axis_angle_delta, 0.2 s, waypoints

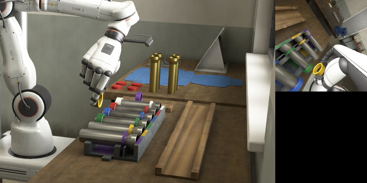R 309 -32 125, -31 13 -94, 2 -99 -15, 30, tips 21 32 177, 21 101 178, 9 64 89, -14 61 80, -31 59 72. Camera 750 -1450 495, -20 95 -23, 97 22 5

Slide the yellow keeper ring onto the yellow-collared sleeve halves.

position: -1.5 -4.1 -0.4; rotation: -1.00 -0.05 0.00 2.1; gripper: 1.5; thumb: 0.1 1.2 -0.2; index: 0.1 -1.2 -0.3; middle: 0.0 0.0 0.0; ring: 0.0 0.0 0.0; little: 0.0 0.0 0.0
